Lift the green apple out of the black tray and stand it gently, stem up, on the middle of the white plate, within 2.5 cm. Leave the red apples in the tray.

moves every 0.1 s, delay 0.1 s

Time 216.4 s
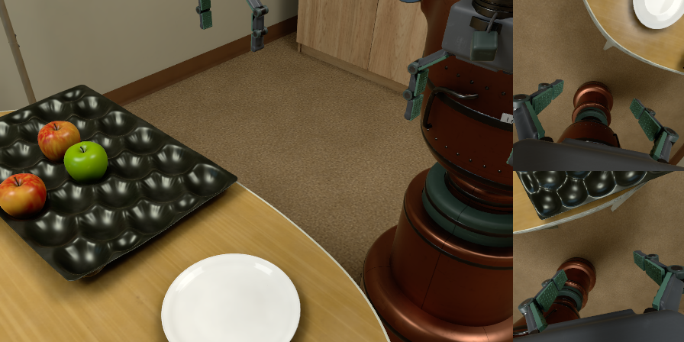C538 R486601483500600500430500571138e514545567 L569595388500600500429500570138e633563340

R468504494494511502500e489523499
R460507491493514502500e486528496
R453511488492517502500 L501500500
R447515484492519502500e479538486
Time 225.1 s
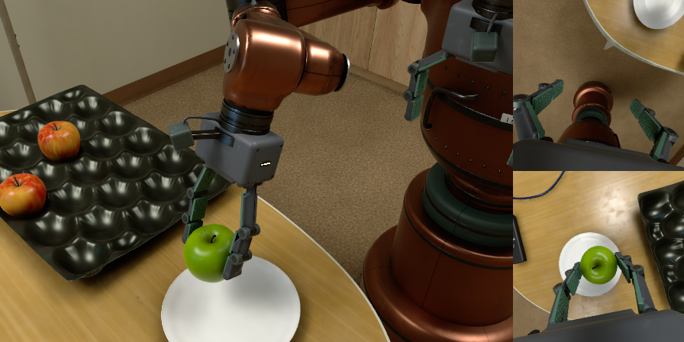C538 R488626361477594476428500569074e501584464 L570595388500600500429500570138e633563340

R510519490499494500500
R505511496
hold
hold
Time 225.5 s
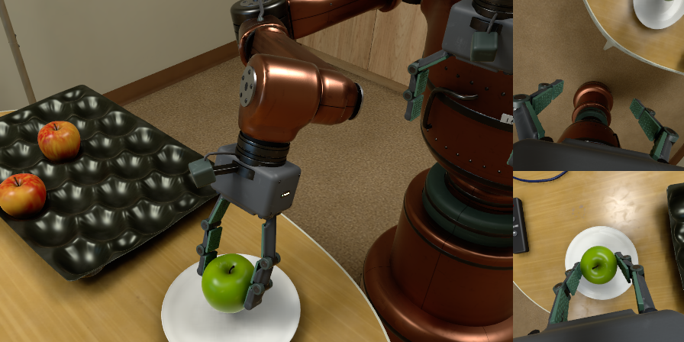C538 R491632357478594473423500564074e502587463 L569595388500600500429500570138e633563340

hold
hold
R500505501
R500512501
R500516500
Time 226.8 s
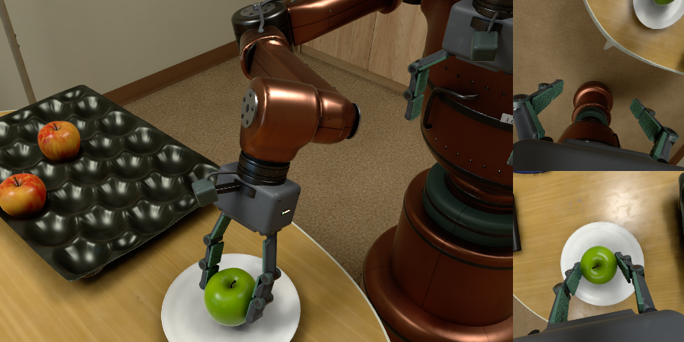C538 R491639357478594473423500564074e503591463 L570595388500600500429500570138e633563340

hold
hold
hold
hold
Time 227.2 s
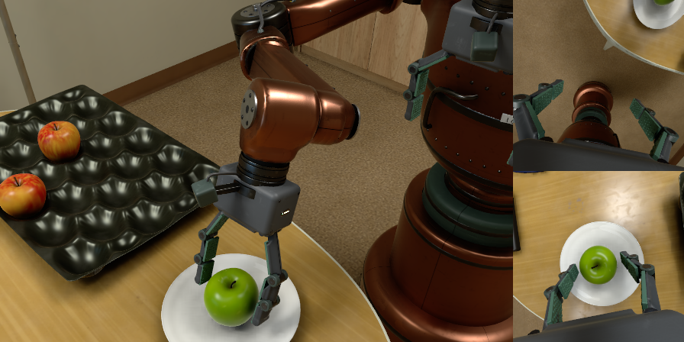C538 R491639357478594473423500564103e503591464 L570595388500600500429500570138e633563340

hold
hold
R502494502500500500507
R504485504
R507470508500500500522
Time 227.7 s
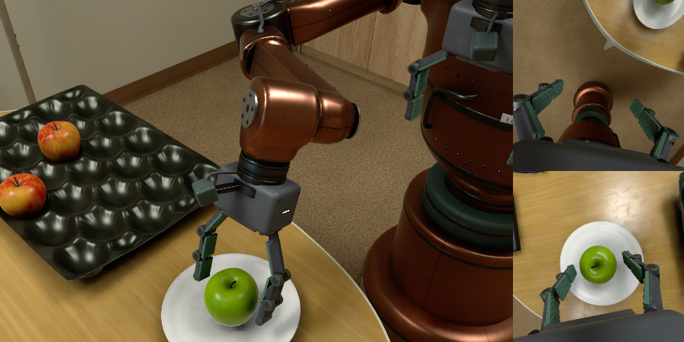C538 R492637358478594473423500564107e502590464 L570595388500600500429500570138e633563340

R510456512
R512446515500500500524e493472507
R512441515
R512445514
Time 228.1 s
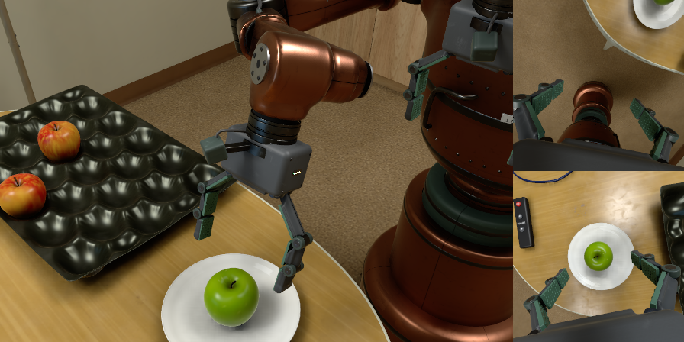C538 R495621362478594473423500564138e500582466 L570595388500600500429500570138e633563340

R510454511
R507468508
R503482505501500500500
hold
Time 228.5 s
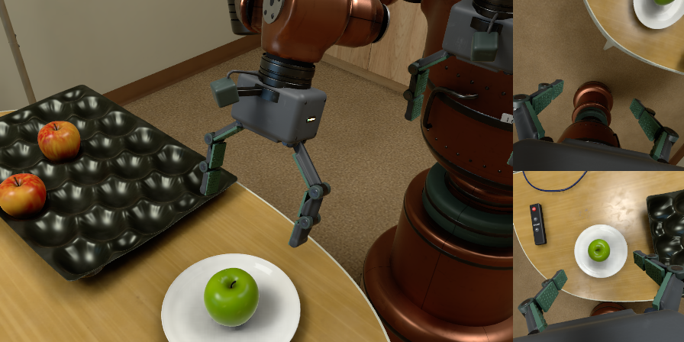C538 R498609365478594473423500564138e499576467 L570595388500600500429500570138e633563340

hold
hold
hold
hold
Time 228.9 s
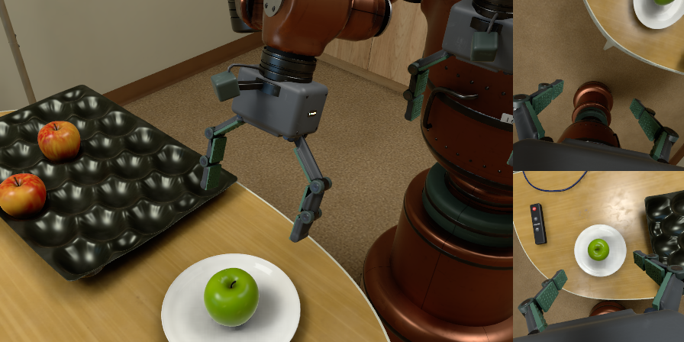C538 R498608365478594474423500564138e500576467 L570595388500600500429500570138e633563340

R500500500
hold
hold
hold
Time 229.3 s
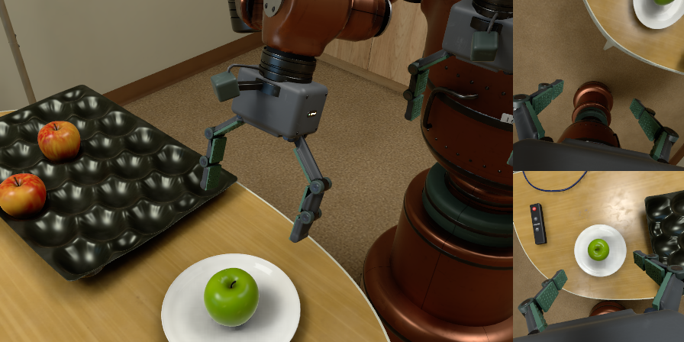C538 R498608365478594474423500564138e500576466 L570595388500600500429500570138e633563340

done
